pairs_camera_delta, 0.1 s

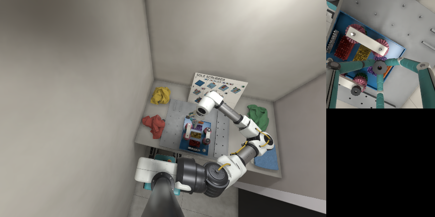R 235 103 987, 1 40 92, 25 -89 39, 24, tips 0 -20 199, 16 8 198, -16 8 198. Base. Camera 1910, 0 -40 -92

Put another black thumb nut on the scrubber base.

position x=-10 y=+6 z=+7 rotation rx=-0.1 ry=-5.1 rz=-11.5 grip=-15 thumb thumb_x=+0 thumb_y=+19 thumb_z=-6 index index_x=-20 index_y=-16 index_z=-9 middle middle_x=+21 middle_y=-16 middle_z=-10 | base forward=+0 left=+0 turn_left=+0.0
